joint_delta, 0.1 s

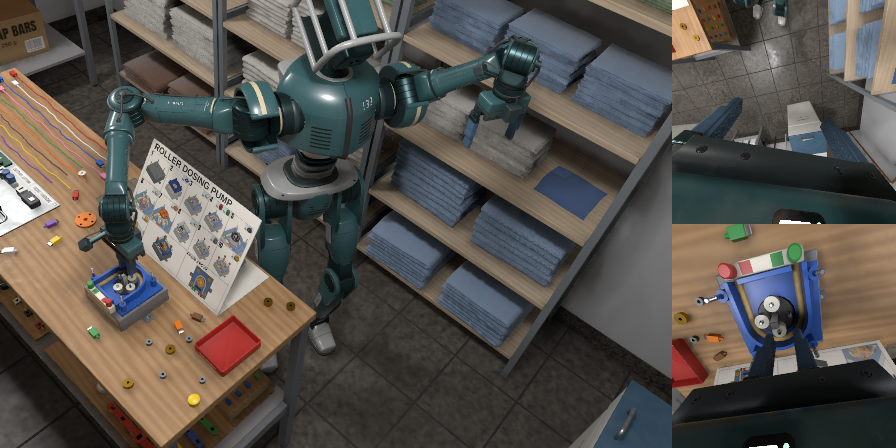R joints 96 122 -109 107 -97 77 50, 182 -590 973, 0 0 -100, -90 -44 0, 26. L joints 141 42 -103 85 128 -115 48, 397 232 1390, 0 0 -100, 0 100 0, 110. Torso joints 498. Base. Camera 1213 -626 2206, -59 36 -72, 40 91 12

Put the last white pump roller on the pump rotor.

R496527576471530566435512 L500500500500500500500500 B500500500
